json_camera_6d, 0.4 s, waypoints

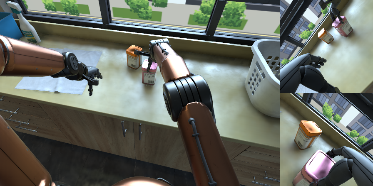R 54 -147 811, -21 57 79, 28 -74 61, 75, tips 13 -3 104, 20 85 105, 5 84 106, -8 36 47. L -188 -35 656, 0 65 76, -22 74 -64, 81, tips 13 10 103, 18 -89 104, 3 -89 105, -11 -90 102. Camera 1483, 0 -65 -76
{"right": {"position": [0.054, -0.147, 0.811], "rotation": [-0.939, -0.345, 0.005, 0.276, -0.742, 0.610], "gripper": 0.075, "thumb": [0.013, -0.003, 0.104], "index": [0.020, 0.085, 0.105], "middle": [0.005, 0.084, 0.106], "ring": [-0.008, 0.036, 0.047]}, "left": {"position": [-0.188, -0.035, 0.656], "rotation": [0.975, 0.169, -0.145, -0.222, 0.740, -0.635], "gripper": 0.081, "thumb": [0.013, 0.010, 0.103], "index": [0.018, -0.089, 0.104], "middle": [0.003, -0.089, 0.105], "ring": [-0.011, -0.090, 0.102]}}

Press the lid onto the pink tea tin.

{"right": {"position": [0.054, -0.140, 0.819], "rotation": [-0.939, -0.345, 0.009, 0.277, -0.738, 0.615], "gripper": 0.061, "thumb": [0.015, 0.040, 0.099], "index": [0.018, 0.060, 0.107], "middle": [0.004, 0.062, 0.104], "ring": [-0.008, 0.036, 0.046]}, "left": {"position": [-0.188, -0.035, 0.656], "rotation": [0.975, 0.169, -0.145, -0.222, 0.739, -0.635], "gripper": 0.081, "thumb": [0.013, 0.010, 0.103], "index": [0.018, -0.089, 0.104], "middle": [0.003, -0.089, 0.105], "ring": [-0.011, -0.090, 0.102]}}
